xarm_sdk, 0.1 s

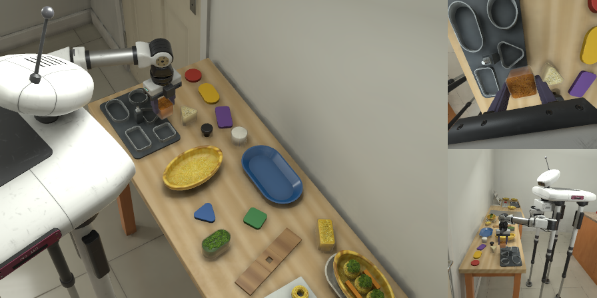R 609 192 95, 0 1 -100, 100 -9 0, 50. Base. Camera -113 -763 1418, 45 42 -79, 73 -69 5
arm.set_servo_cartesian([608.9, 192.4, 94.7, -180.0, -0.3, 84.8])
arm.set_gripper_position(389)
base.move(0.0, 0.0, 0.0)

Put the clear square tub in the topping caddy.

arm.set_servo_cartesian([586.6, 166.2, 82.7, -180.0, -0.3, 81.3])
arm.set_gripper_position(292)
base.move(0.0, 0.1, 0.0)
